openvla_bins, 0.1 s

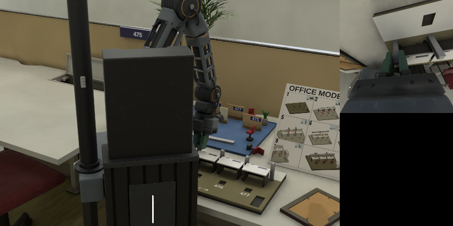R 107 113 1616, -14 98 15, 86 20 -47, 14. Base. Camera 812, 0 -92 -39

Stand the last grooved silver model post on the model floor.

128 128 128 128 128 128 71 128 128 128
